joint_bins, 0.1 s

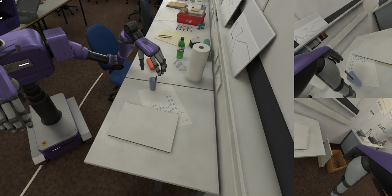R joints 116 8 -64 105 69 -116 86, 660 51 320, 0 0 -100, 100 0 0, 168, tips 26 -18 216, 37 182 218, 7 183 219, -22 184 213, -49 181 180. L joints 19 53 54 117 56 -101 3, 573 868 185, 25 7 -97, -93 -25 -26, 164, tips 27 14 217, 37 -175 220, 7 -177 219, -22 -178 213, -48 -167 187. Torso joints 205. Camera 1433 297 977, -58 36 -73, 53 85 0

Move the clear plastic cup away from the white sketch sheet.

128 128 128 128 128 128 128 255 128 128 128 128 128 128 128 128 128 128 128 128 128 128 128 125 124 127 129 125 132 126 214 128 125 128 128 131 128 128 131 128 128 131 128 128 130 129 128
